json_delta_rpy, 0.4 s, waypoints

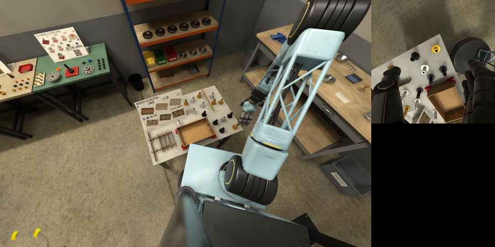R 601 -132 242, 0 0 -100, -100 -9 0, 152, tips 0 -92 176, 30 90 178, 0 90 178, -30 90 178. Base. Head 13 65. Camera -1 216 1137, 42 9 -90, 22 -98 0

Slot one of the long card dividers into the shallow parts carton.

{"arm": {"position": {"x": 57.1, "y": 97.6, "z": -27.3}, "rotation": {"roll": -0.1, "pitch": 0.1, "yaw": 27.6}}, "base": {"forward": 0.2, "left": 0.0, "turn_left": 0.0}}
